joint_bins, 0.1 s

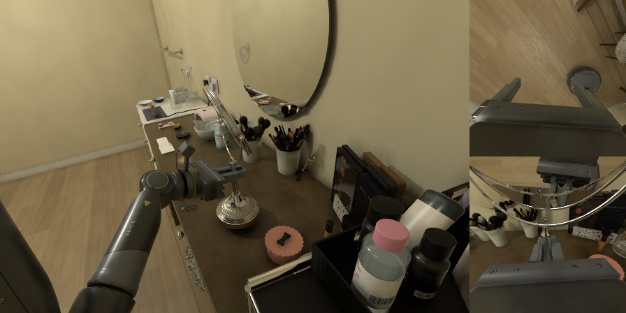R joints -16 28 123 -37 -56 -115, 445 -478 153, 76 -61 -20, -63 -78 0, 14. L joints -45 143 42 -22 90 143, 470 641 465, 0 0 -100, 0 -100 0, 110. Torso joints 706. Camera -22 -661 484, 80 33 -49, 33 -94 -9

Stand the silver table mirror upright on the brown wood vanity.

126 125 130 128 131 126 0 128 128 128 128 128 128 255 128
